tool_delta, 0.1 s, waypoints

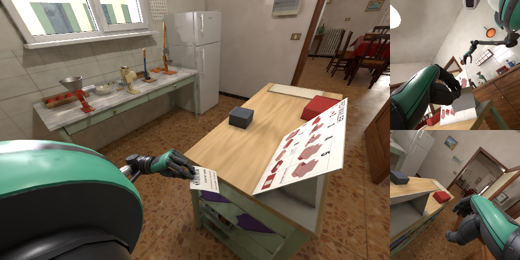R 472 178 134, 16 88 44, 31 -47 83, 49, tips 15 14 124, 21 79 126, 4 79 125, -13 80 122, -27 82 109. L -38 391 298, 89 38 -24, -36 93 10, 0, tips 15 -42 124, 24 -52 125, 6 -54 125, -10 -42 56, -22 -42 51. Base. Head 41 32. Camera 1351, -3 59 81, 100 6 0

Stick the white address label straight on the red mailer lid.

R502501500500500500499t500500500i500500500r500500500l500500500 L499501498500500500501t501490497i498507497m500506497r500500500l501501501 B500481500
